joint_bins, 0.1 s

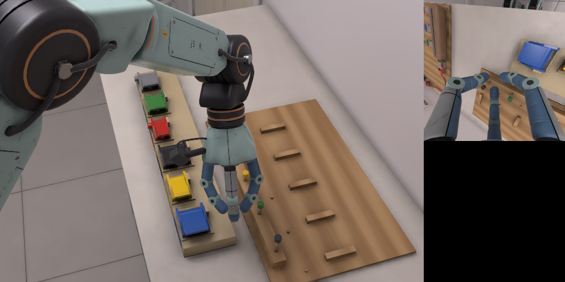R joints -35 31 92 -28 71 -27, 424 193 125, -2 -47 -88, 22 86 -46, 24, tips 0 -20 147, 17 10 146, -17 10 147. Torso joints 280. Base. Camera 280 -265 794, 16 67 -73, 97 -23 0

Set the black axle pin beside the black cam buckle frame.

137 126 128 140 120 129 43 128 128 128 128 128 128 128 128 128 128 128 128 128
